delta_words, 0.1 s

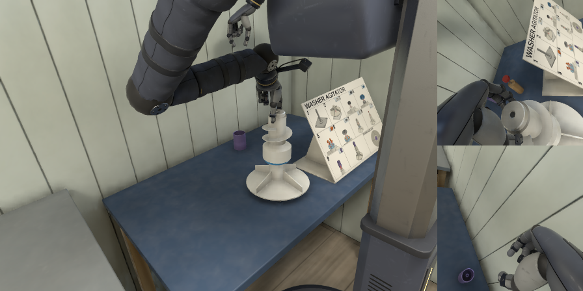R 67 124 1122, 0 100 0, -97 0 25, 16, tips 15 25 124, 15 69 125, 6 43 74, -10 40 66, -22 39 60. L 145 317 823, 0 100 1, -26 1 -96, 45, tips 12 -15 124, 26 -78 126, 5 -73 125, -10 -43 55, -22 -41 51. Base. Camera 587, -5 44 90, 99 11 0

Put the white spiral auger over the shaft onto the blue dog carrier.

R right 0 open 1t500500500i500500500m500500500r500500499l500500500 L left 1 down 1 cw 5 close 15t504476495i497517497m500510497r500500500l501501501 B500500500
